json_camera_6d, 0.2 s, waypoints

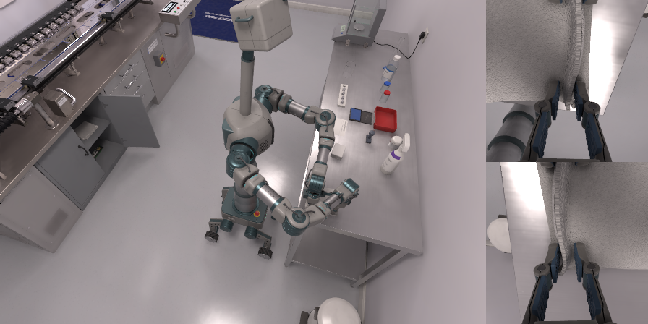R 453 238 1409, -9 57 82, 17 -80 58, 19. L 346 222 1421, 8 59 80, -18 80 -57, 19. Base. Camera 2213, 0 -58 -81
{"right": {"position": [0.453, 0.238, 1.409], "rotation": [-0.982, -0.188, 0.029, 0.170, -0.800, 0.576], "gripper": 0.019}, "left": {"position": [0.346, 0.222, 1.421], "rotation": [0.981, 0.098, -0.165, -0.176, 0.802, -0.570], "gripper": 0.019}, "base": [0.000, 0.000, 0.000]}

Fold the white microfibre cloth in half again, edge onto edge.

{"right": {"position": [0.454, 0.232, 1.413], "rotation": [-0.982, -0.186, 0.025, 0.165, -0.798, 0.580], "gripper": 0.010}, "left": {"position": [0.347, 0.216, 1.425], "rotation": [0.979, 0.107, -0.171, -0.187, 0.798, -0.573], "gripper": 0.007}, "base": [0.000, 0.000, 0.000]}
